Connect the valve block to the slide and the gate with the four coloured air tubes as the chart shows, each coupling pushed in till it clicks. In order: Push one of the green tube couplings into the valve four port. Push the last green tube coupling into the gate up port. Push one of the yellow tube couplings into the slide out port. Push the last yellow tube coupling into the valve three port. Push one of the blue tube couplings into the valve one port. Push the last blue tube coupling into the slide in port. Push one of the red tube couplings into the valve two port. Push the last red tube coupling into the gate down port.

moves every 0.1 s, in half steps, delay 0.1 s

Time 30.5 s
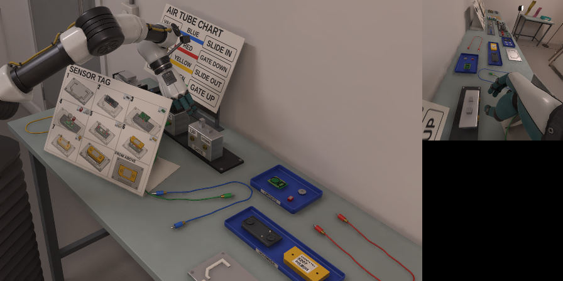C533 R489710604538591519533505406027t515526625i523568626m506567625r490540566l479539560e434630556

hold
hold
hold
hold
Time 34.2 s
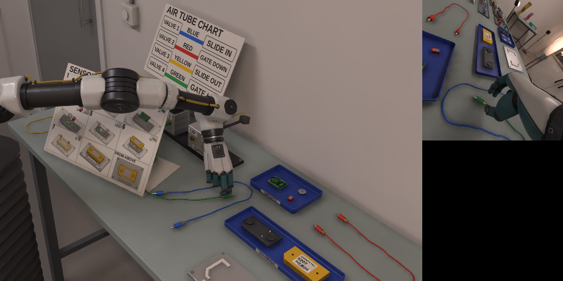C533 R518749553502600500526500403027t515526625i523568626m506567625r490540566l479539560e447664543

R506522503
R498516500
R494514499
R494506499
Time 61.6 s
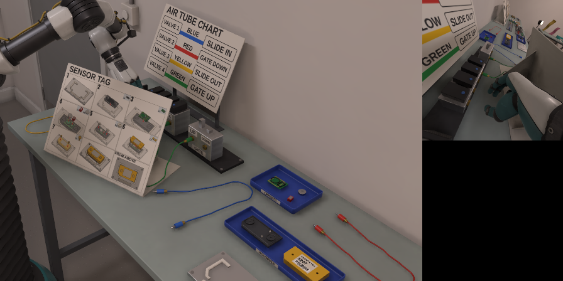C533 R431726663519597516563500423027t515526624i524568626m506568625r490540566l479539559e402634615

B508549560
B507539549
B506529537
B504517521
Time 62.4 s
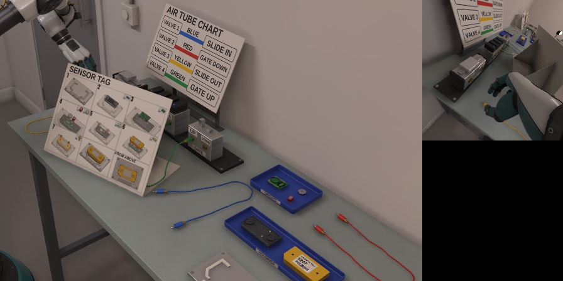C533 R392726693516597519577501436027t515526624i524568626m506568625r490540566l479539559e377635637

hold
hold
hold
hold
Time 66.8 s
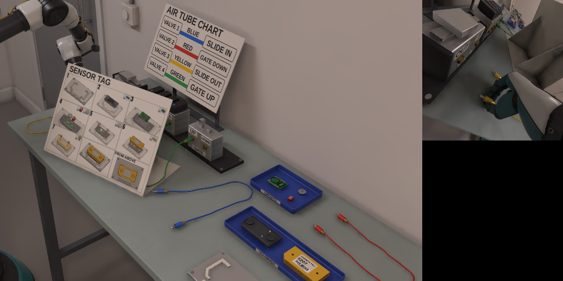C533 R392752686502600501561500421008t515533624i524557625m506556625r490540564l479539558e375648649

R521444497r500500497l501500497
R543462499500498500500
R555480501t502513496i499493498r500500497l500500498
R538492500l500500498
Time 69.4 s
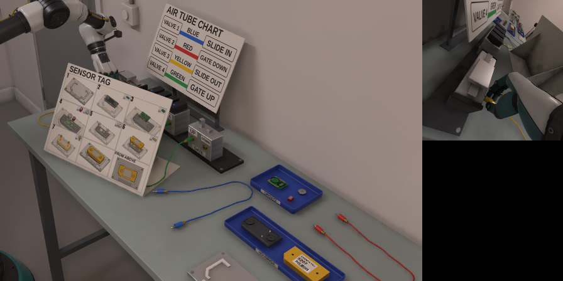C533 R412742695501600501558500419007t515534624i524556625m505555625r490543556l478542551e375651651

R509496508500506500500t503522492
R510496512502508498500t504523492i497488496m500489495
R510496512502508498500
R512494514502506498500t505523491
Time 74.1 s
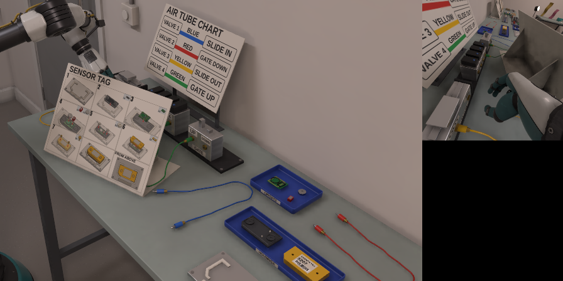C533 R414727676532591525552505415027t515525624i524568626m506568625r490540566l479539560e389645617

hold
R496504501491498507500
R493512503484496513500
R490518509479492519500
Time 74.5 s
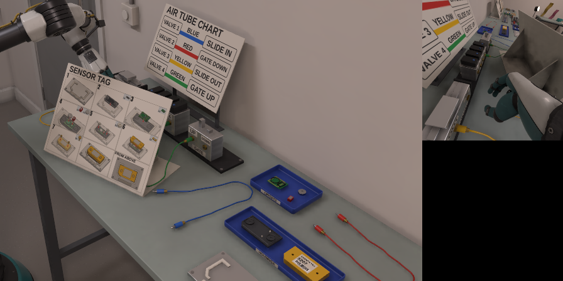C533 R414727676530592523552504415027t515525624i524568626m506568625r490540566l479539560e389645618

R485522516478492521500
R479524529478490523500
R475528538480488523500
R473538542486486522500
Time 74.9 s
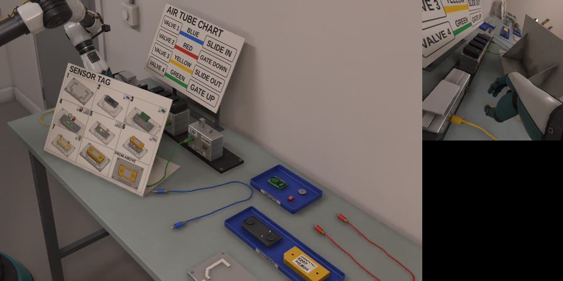C533 R411732679516598509557498418027t515525624i524568626m506568625r490540566l479539560e382642630

R473546538491486519500
R481550525496490511500
R490546512499496506500
R495528503
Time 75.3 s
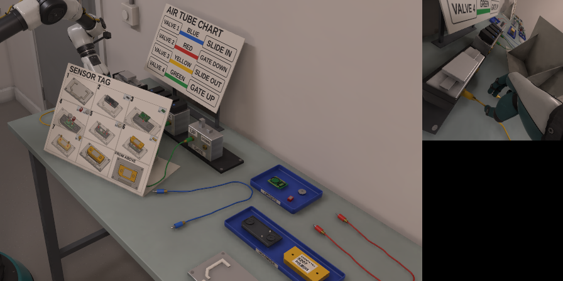C533 R406744687503600501564499423027t515525624i524568626m506568625r490540566l479539560e375647645

hold
R496496497
R497496495500500500500
hold
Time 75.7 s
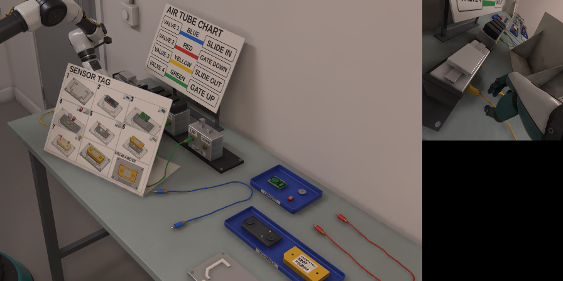C533 R405746687502600502564500423027t515525624i524568626m506568625r490540566l479539560e375647646

hold
hold
R489476484
R482460464500498500500
R487472435500494500500
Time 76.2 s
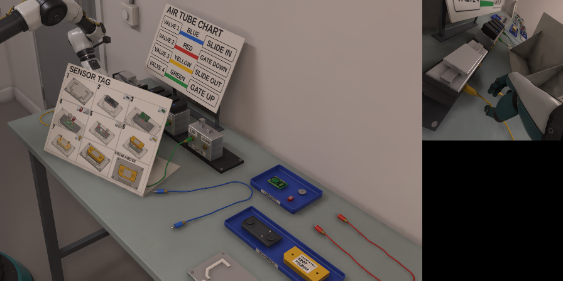C533 R404744685502600501564500423027t515525624i524568626m506568625r490540566l479539560e375647645

R499504413500492500500
R506520408500492500500
R506520420500492500500
R500512451
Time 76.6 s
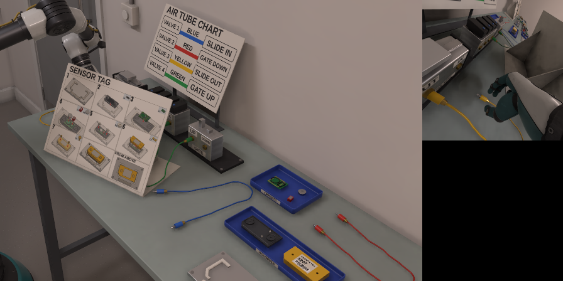C533 R404745669502600502568501427027t515525624i524568626m506568625r490540566l479539560e387647626

R497502481498498498500
hold
hold
hold
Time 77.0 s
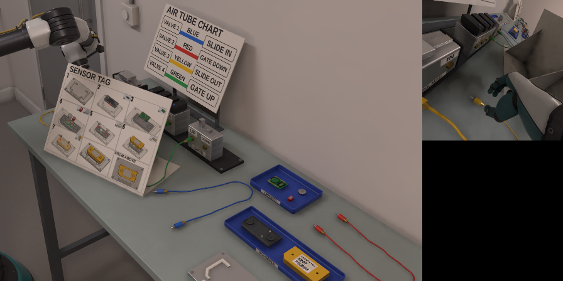C533 R404746665502600502570499428027t515525624i524568626m506568625r490540566l479539560e391653618

R500498498
hold
hold
hold
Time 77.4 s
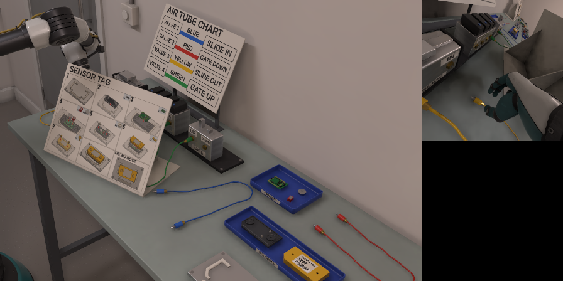C533 R405746665502600502570500428027t515525624i524568626m506568625r490540566l479539560e391653619

R503514507
R508530514500502500500
R508532514
R505524509
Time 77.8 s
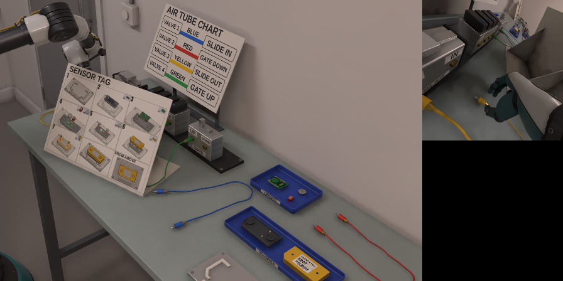C533 R406750667502600501569499428027t515525624i524568626m506568625r490540566l479539560e389651624

R501518504
R498516500
R498508498
hold
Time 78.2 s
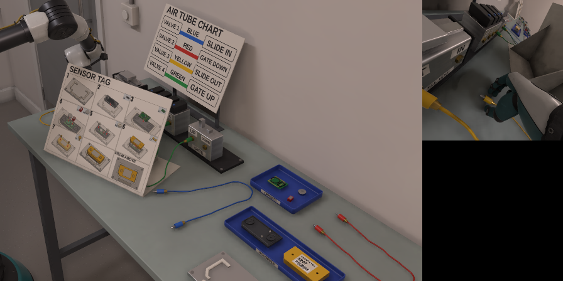C533 R407755668502600501569499428027t515525624i524568626m506568625r490540566l479539560e387652629

hold
Rt500504501i500494500m500496501
hold
Rt500505500i500494500m500495500
Rt500507500i500494500m500494500
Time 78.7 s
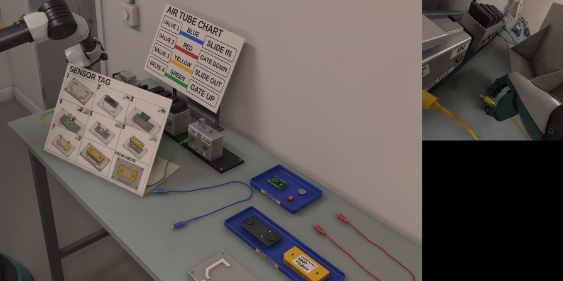C533 R407755668502600502569499428021t515527625i524563626m506565626r490540566l479539560e387652629

Rt500507500i500494500m500494500
Ri500494500m500495500
Rt500508499i500493499m500494499
Rt500504499i500498500m500494500
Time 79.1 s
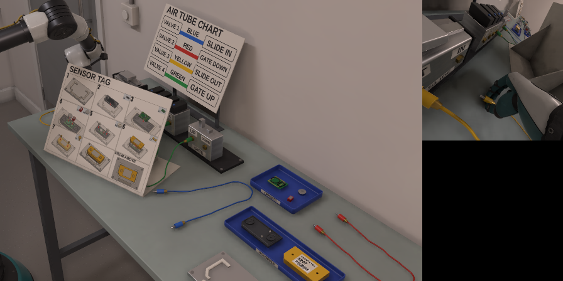C533 R406755668502600502569500428012t515531625i524557626m506559626r490540566l479539560e387652629

Ri499499499m500495500
R498496498t501510498i499496499m500498499
R498474498t502517495i498492497m499496497r500500498l500500498
R500446498500500498500t503524492i498489496m499493495r500500497
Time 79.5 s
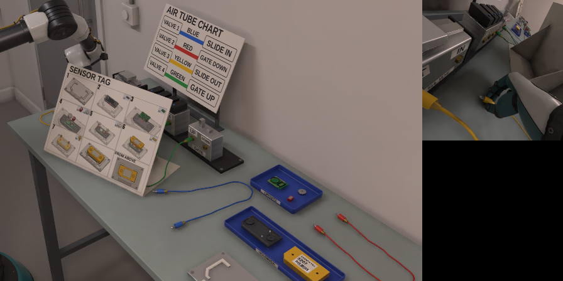C533 R407754668502600502569500428009t515532625i524556626m507556626r490540566l479539560e387651628

R508428499503500494500t502520493i498490496l501500497
R518422499508500491500i498489496r500500497
R532418503511502484500t503521493m499491496r500500497l501500498
R542420505514504478500i497489496l500500498
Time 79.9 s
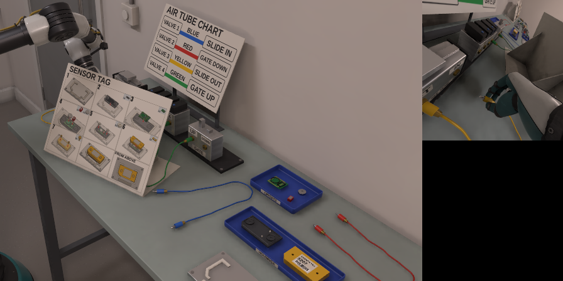C533 R410740669506600505569500428007t514534625i525555626m506556625r490540562l479540557e392652616

R541428507514506478500r500500497l500500498
R534442506513506482500l500500498
R520464503508504487500
R506484501i497488495r500501497l500501498
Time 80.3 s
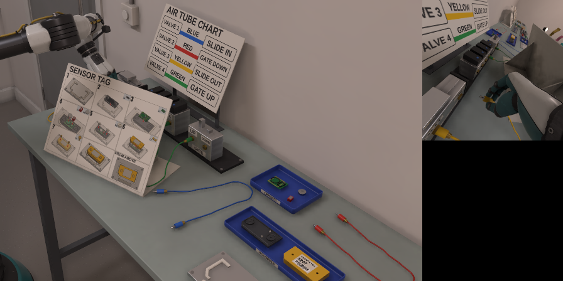C533 R418727671520597514566498425007t514534625i524556626m506556625r490540559l479540554e394655609

hold
hold
Rt503521492r500501499l500501498
B499499499
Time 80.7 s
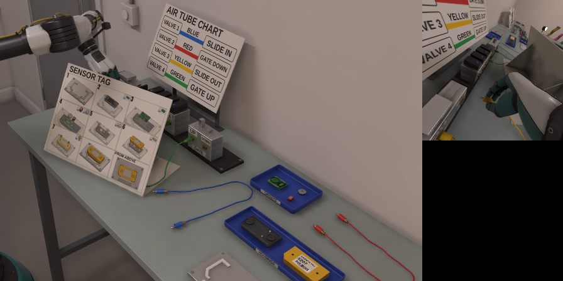C533 R419726671521597515566497425007t514534625i524555626m506556625r490541557l478541552e394655609

B494494497
Rr499502499 B488488495
B482483492
B477478490
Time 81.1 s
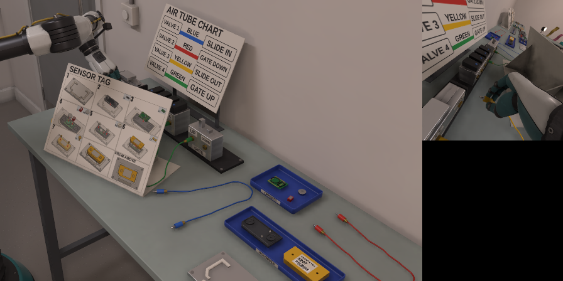C533 R423726667521597514565497424007t514534625i524555626m506556625r490543556l478541551e399655602

B473474488
B471473487
B471473487
B473474488
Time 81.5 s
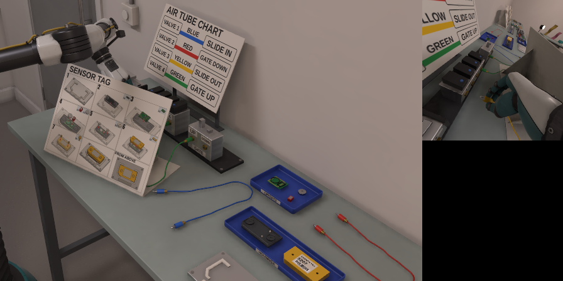C533 R437727649522597514562497422007t514534625i524555626m506556625r490543556l478541551e410655586

B476476489
B479480490
B485486493
B491491496
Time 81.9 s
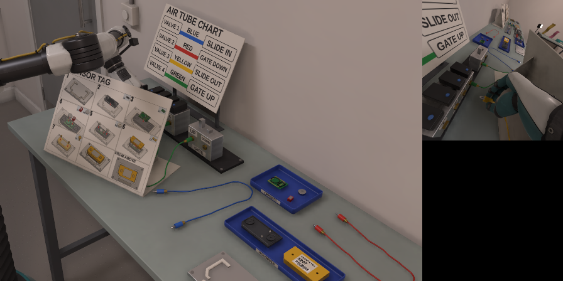C533 R448727633522597513560497420007t514534625i524555626m506556625r490543556l478541551e419655573

hold
hold
hold
hold
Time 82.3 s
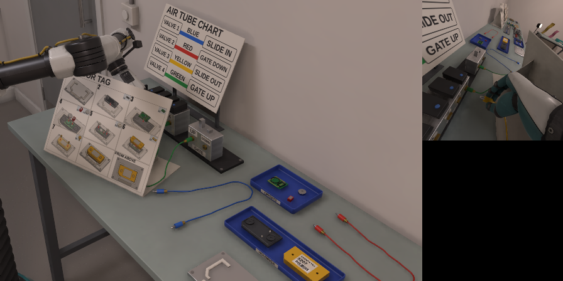C533 R449726632522597513559497420007t514534625i524555626m506556625r490543556l478541551e420654572

hold
hold
hold
hold
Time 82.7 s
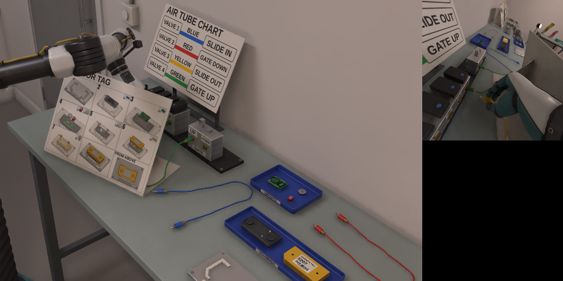C533 R450727632522597513559497420007t514534625i524555626m506556625r490543556l478541551e420655572

R495504493495504507500
R494512489489506516500
R493518491486510522500
R490520496488510524500
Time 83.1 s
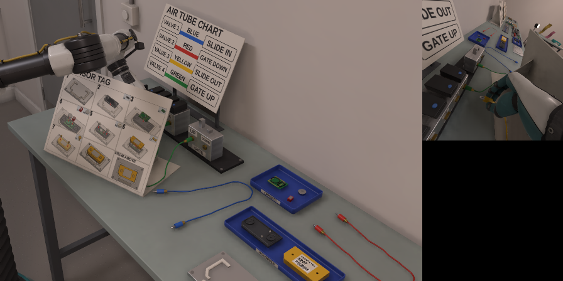C533 R449728630517598509558497418007t514534625i524555626m506556625r490543556l478541551e419653574

R490532500492508521500
R491546503495506515500
R494552501496504510500
R496548499499502504500
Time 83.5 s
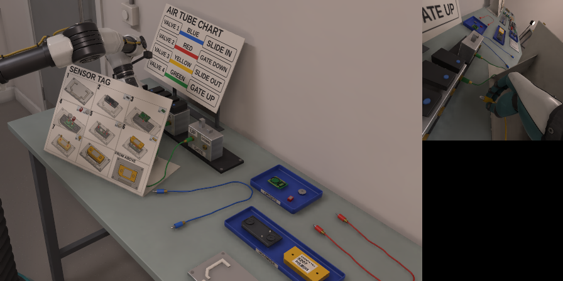C533 R447736630503600501553499415007t514534625i524555626m506556625r490543556l478541551e416650583

R496528497
hold
R496496497
hold
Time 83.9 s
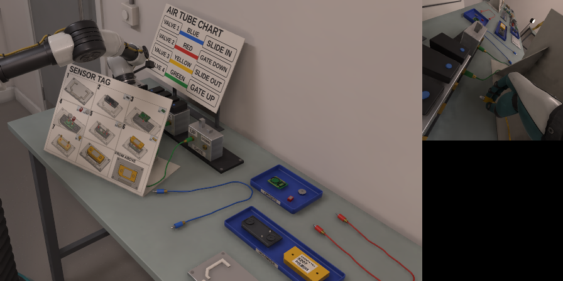C533 R447743630502600501552500415007t514534625i524555626m506556625r490543556l478541551e416651588

hold
R498496500t503521493m500491495
hold
hold
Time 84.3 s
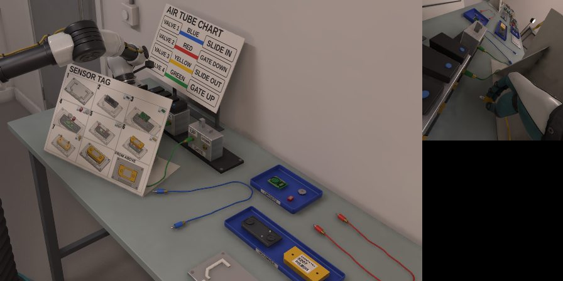C533 R447743630501600501552500415007t514534625i524555626m506556625r490543556l478541551e416651588

hold
R516496511500502500500
R532494526500504500500
R539494533500504500500
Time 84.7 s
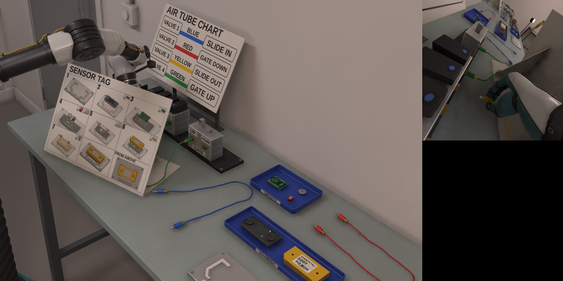C533 R450743633501600501551500414007t514533625i524555626m506555625r490543556l478541551e414650592

R535494530500504500500
R529496523
R521494518
R514494513
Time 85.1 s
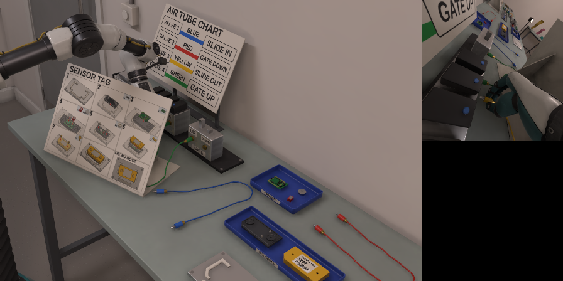C533 R456743638501600500549500413007t514533625i524555626m506555625r490543556l478541551e411652601

R510494510
R507496505
R505496505
R504496503
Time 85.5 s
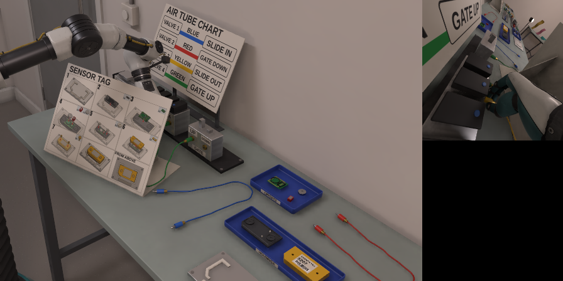C533 R459742640501600500549500413007t513533625i524555626m506556625r490543556l478541551e410653603

hold
hold
R504496503500502498500t505524491i497488495m499489494
R509496508500506498500t506526491i497487495m499488494
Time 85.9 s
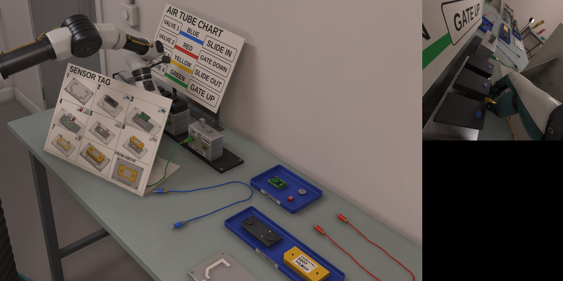C533 R459742641501600500549500413007t513533625i524555626m506556625r490543556l478541551e410654604

R510496512500508498500t506526490
R510496512502508498500
R512496512502506498500t507526490i498486494m499487493
R514496515502506498500
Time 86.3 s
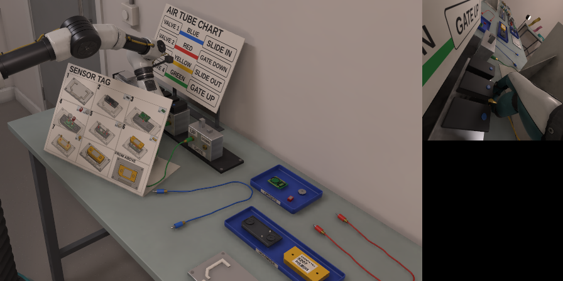C533 R460742642501600500544499410006t511534625i523555626m506556625r490543556l478541551e409657607

R510496514
Rt510525490
R507494509
hold
hold
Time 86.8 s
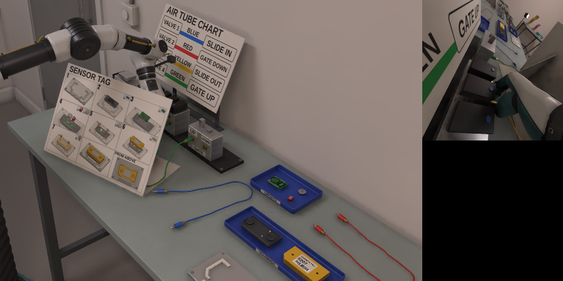C533 R461743642501600500542499409006t510535624i525554626m504557626r490543556l478541551e408658609

R503494507502496498500t512525491m501485492
R498494502502494498500t508526490i496488495m501488494
R496494499502492498500
R494496497
R494496497500496498500
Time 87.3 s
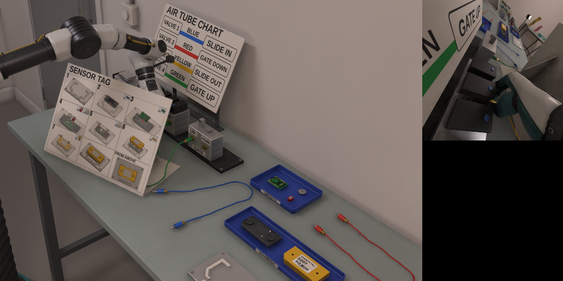C533 R461742642501600500546500411006t511535624i524555626m506557626r490543556l478541551e409656607

hold
hold
R493496495t505526490
R489496494
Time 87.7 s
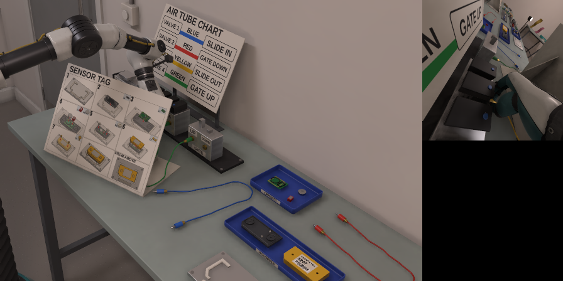C533 R461742642502600500547499412006t511535624i523555626m506557626r490543556l478541551e409655606

R489496492
R489496492500500502500
hold
hold
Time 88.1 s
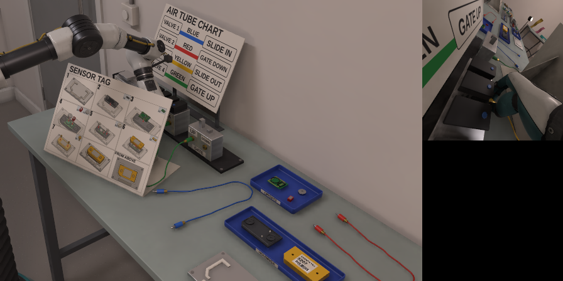C533 R460742642502600501547500412006t512535625i524556626m506557625r490543556l478541551e409654605

R491494492t501513496i499493498m500494498
Rt499500500i500499500m500500501
R493494493t500498500i500502500m500502500
R493488493t499496500i500504500m500504500
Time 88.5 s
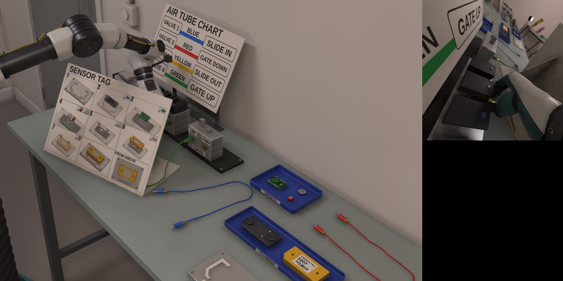C533 R460742642502600501547500412008t513534625i524556627m506558626r490543556l478541551e409654605

R497464495t500491499i501512499m500511499r500499502l500499501
R499438496500502500500t501492499i500512499m500509499r501496504l501498505
R491426494504508499500t502495499i499507499r500499505l500499504
R483428493507516497500t502499500i499502500r500499503l501498504
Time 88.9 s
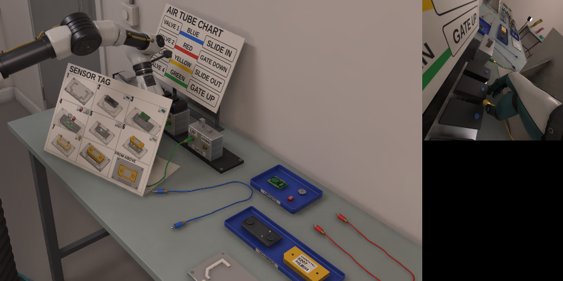C533 R460736641502600501547500412024t513527624i525566626m506566625r490542558l478540552e410651602

R484440499511526496500r500501505l501499504
R490454509513532494500l501499504
R493460515515536492500l500501503
R493460517515536494500r500500502l500500501
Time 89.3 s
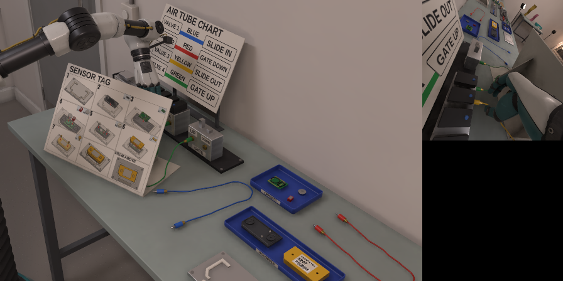C533 R458724642505600508532506405027t515525624i523568626m506568625r490541563l479539558e410646598

R491458517515536494500l500500501
R491458517517536495500r500499501
R491458515517536497500r500499501
R491456515515536496500
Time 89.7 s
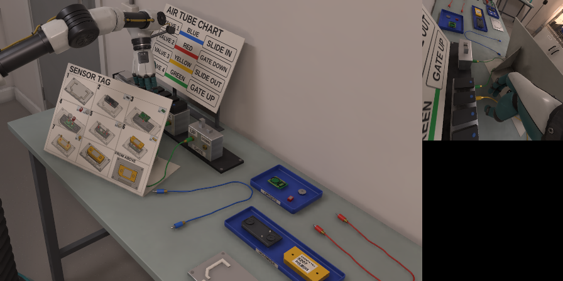C533 R457715647513598518504517402027t515526624i523568626m506568625r490541565l479539560e409644599

R491456515515536496500
R489454516514536498500
R489452516514536498500
R487450516514536498500
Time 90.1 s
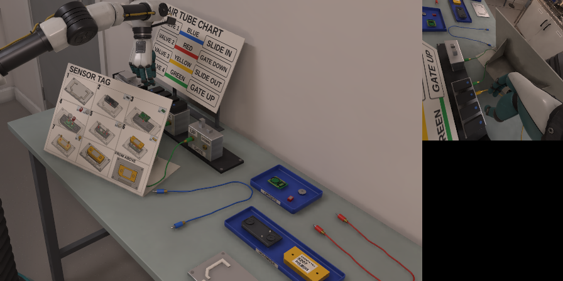C533 R456708650519595523482526405027t515526624i523568626m506568625r490540566l479539560e408642599

R485450514516536501500
R485450514516536503500
R485448514514538502500
R484446513514538502500
